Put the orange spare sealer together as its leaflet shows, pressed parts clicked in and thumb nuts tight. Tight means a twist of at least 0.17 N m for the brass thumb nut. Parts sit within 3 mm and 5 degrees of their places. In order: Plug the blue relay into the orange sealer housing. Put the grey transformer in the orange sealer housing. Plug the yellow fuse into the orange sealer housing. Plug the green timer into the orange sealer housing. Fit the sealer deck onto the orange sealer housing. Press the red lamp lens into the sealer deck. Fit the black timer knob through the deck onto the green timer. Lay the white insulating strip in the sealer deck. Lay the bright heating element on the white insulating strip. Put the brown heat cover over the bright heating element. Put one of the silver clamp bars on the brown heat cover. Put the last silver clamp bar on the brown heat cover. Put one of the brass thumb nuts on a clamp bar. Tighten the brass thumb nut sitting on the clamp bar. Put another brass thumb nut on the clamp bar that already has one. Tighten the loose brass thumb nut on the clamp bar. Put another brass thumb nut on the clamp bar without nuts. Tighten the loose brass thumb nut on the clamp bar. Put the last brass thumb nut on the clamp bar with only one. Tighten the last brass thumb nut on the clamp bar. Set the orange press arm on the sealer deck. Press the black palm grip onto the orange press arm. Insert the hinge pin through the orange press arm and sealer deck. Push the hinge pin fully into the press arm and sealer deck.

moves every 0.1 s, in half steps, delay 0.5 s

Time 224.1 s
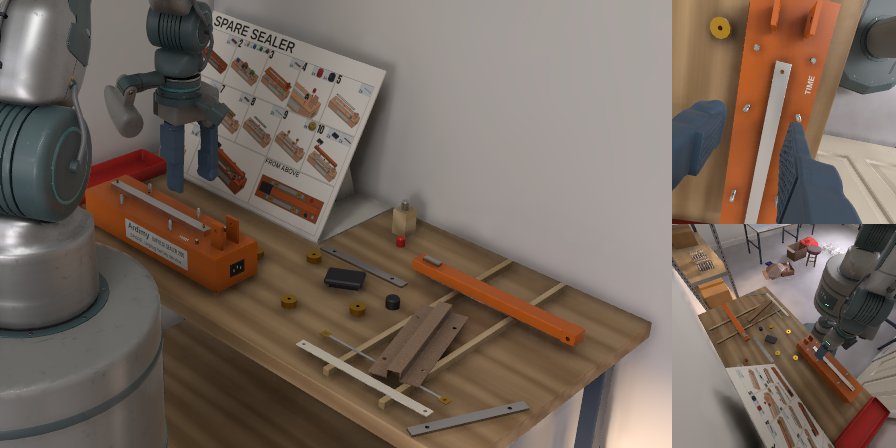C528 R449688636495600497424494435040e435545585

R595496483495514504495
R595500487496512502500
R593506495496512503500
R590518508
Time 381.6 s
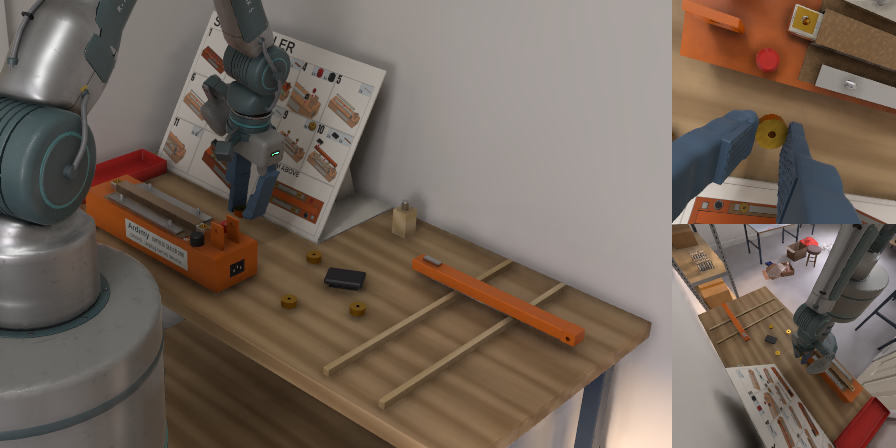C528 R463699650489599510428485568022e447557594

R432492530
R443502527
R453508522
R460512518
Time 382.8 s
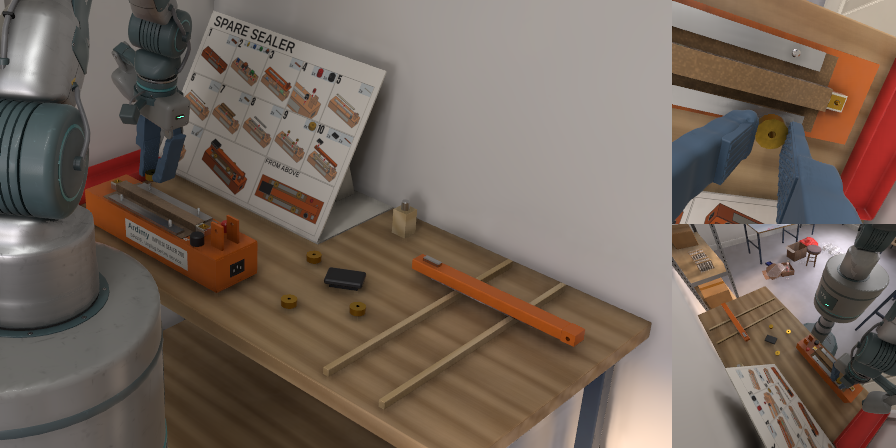C528 R428697667489599510428485568022e427558601

R500500497
R500504497
R500504497
R500506497
R500504497
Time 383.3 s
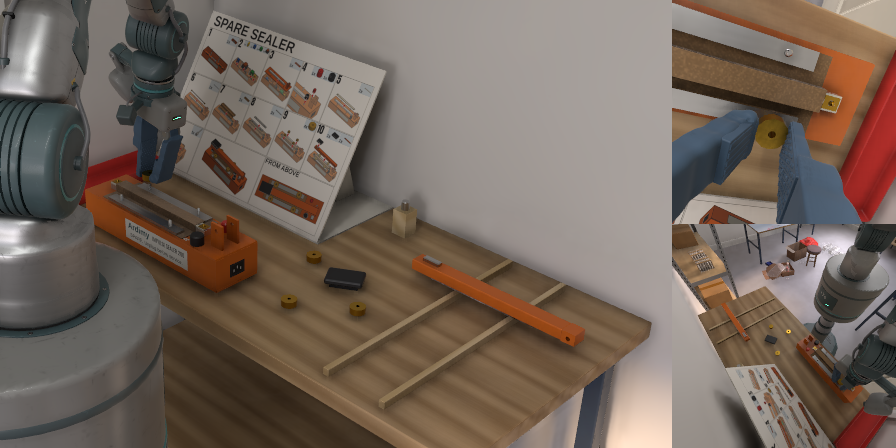C528 R427697668489599510428485568022e426559602

R500504497
hold
hold
hold
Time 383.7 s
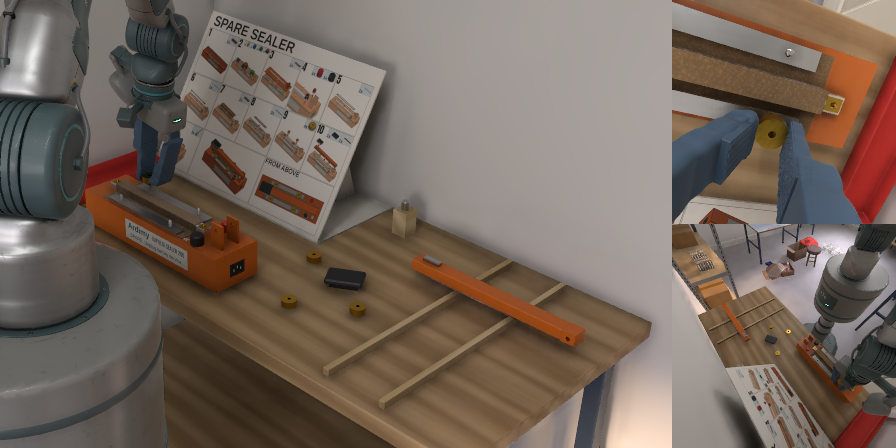C528 R427699668489599510428485568022e426560602

R500500497
hold
R500502497
R500502497
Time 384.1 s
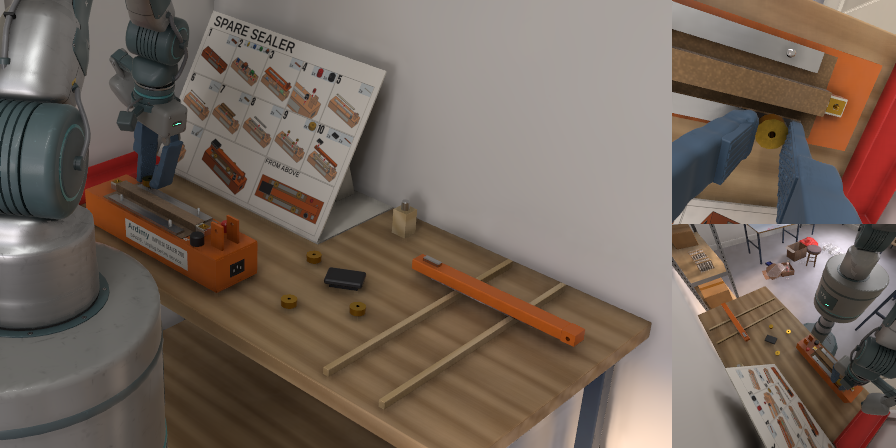C528 R427700668489599510428485568022e426561603

R500504497
hold
hold
R500500497
R500498497501500499514
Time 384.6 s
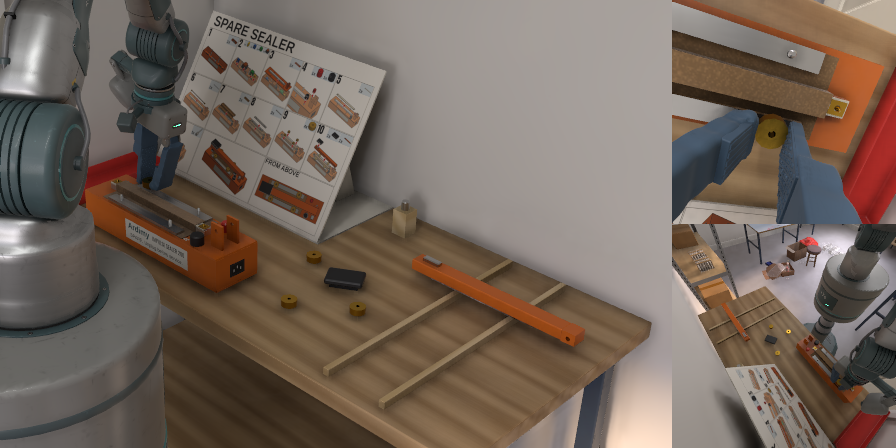C528 R427700668489599510428485568021e426561603

R500496497501500499505
hold
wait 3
R500494497
R500488497
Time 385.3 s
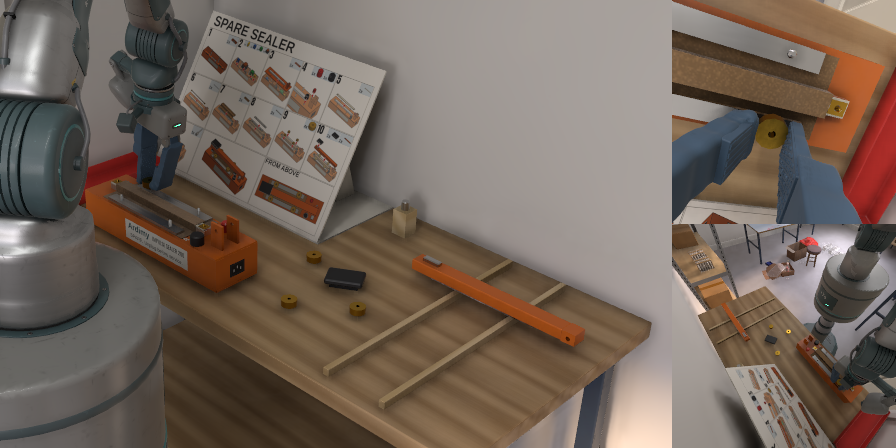C528 R427700668489599510428485568027e426561603

R500482497
R498480496500500500496
R501482493497500497500
R504486490493500493492
R508492485489500488500
R511496483488500486497
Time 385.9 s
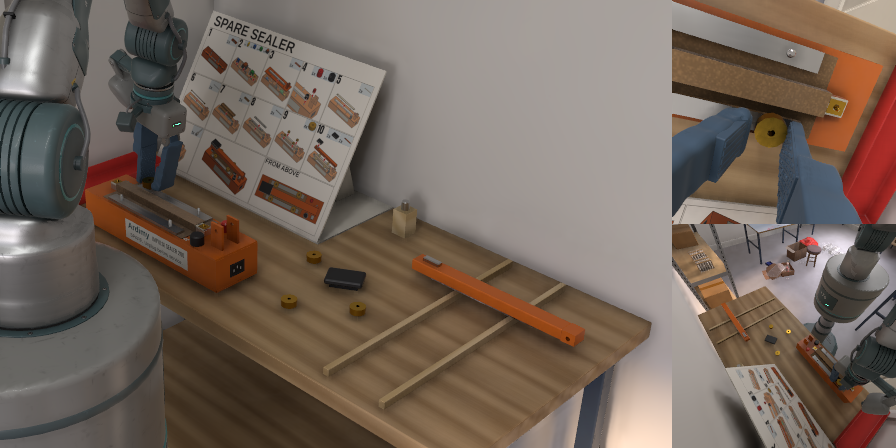C528 R427699668489599510428485568027e426560602

R510498481488500489500
R507498487493500493500
R503498492496500496500
hold
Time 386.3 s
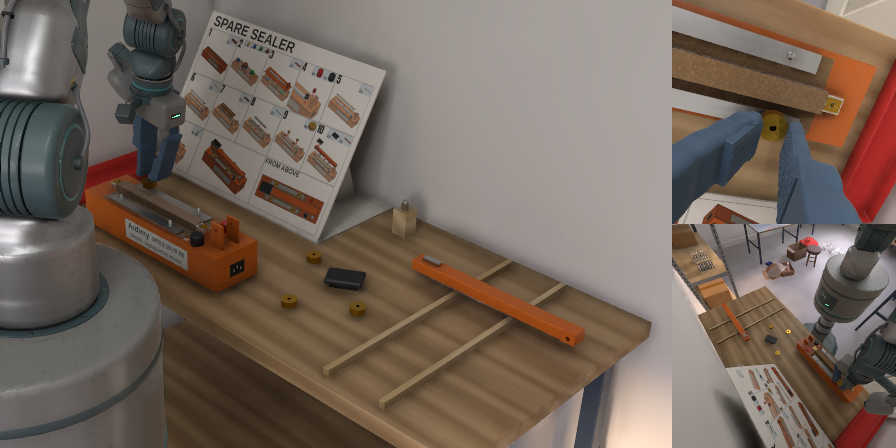C528 R428696667491599508428488568017e425559601

hold
hold
R500500497
R500506497
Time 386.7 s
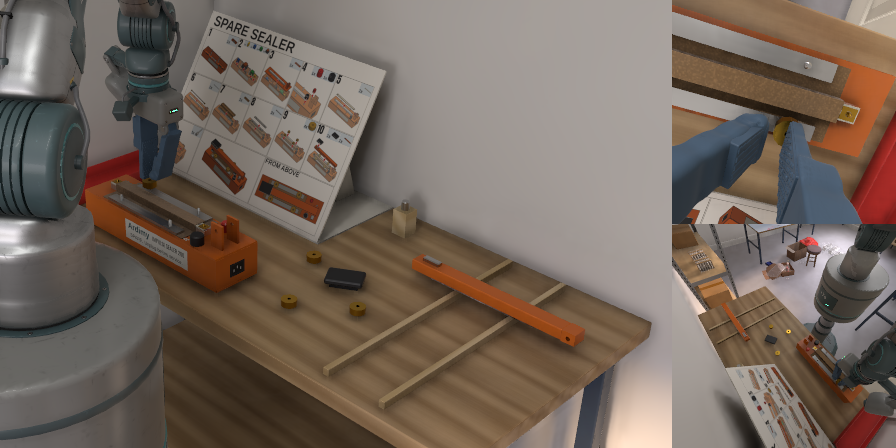C528 R430696664499600501428499569014e423559602

R500508497
R499506499
hold
hold
R499502499500526500500
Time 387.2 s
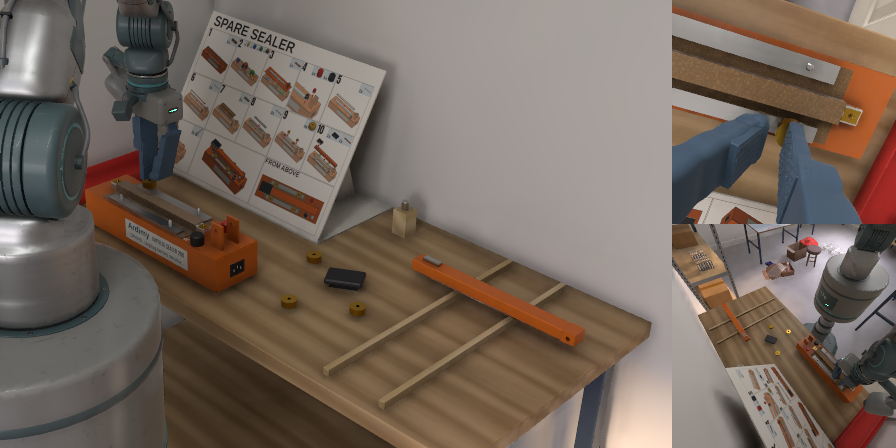C528 R430697664500600500427500569014e423559602

R497502497500556500500
R497502494500578500500
R497502493500590500500
R497502492500596500500
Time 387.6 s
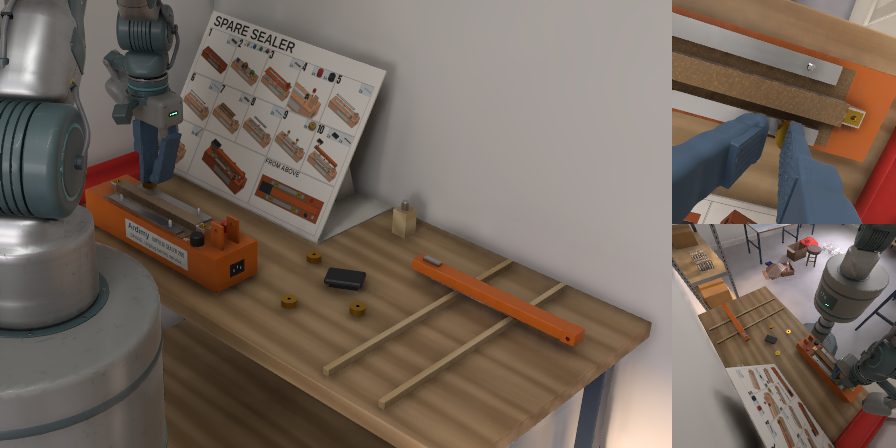C528 R430698664500600500427500569014e423560603

R496502494500598500500
R495502495500598500500
R494502496500598500500
R495502497500596500500
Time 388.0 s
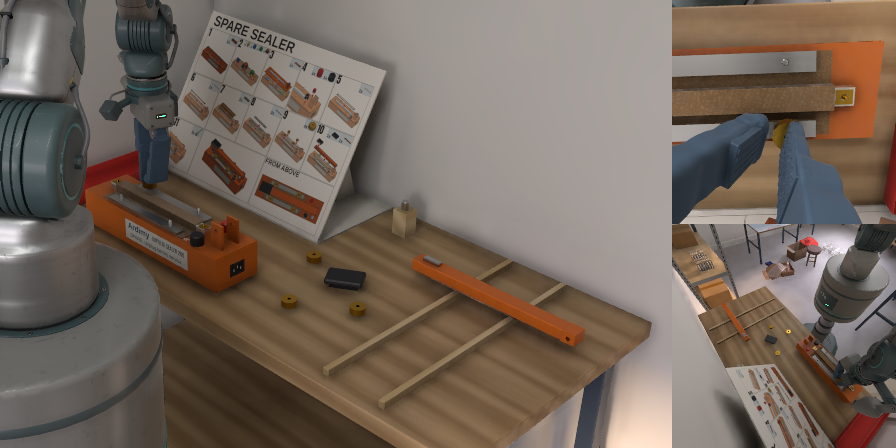C528 R429698664500600500469500595014e423560603

R495502498499596503500
R496502500499598503500
R497502500500596500500
R496502499500586500500
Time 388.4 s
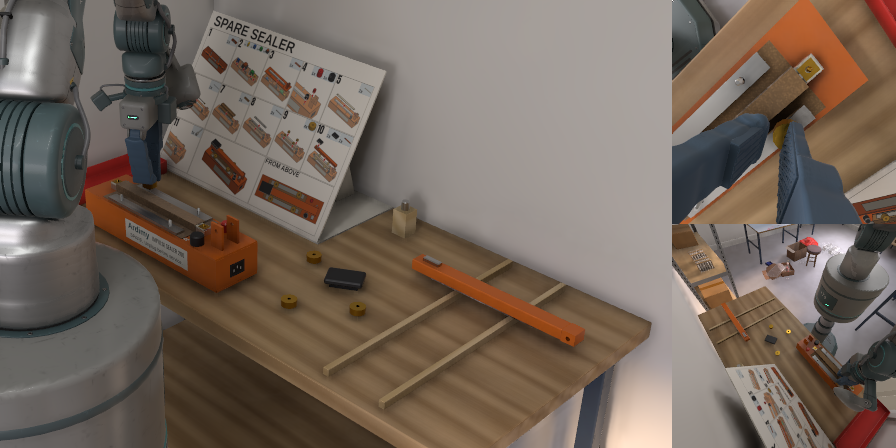C528 R429698664500600501529499596014e423560603

R496502498500570500500
R499502497500542500500
hold
hold
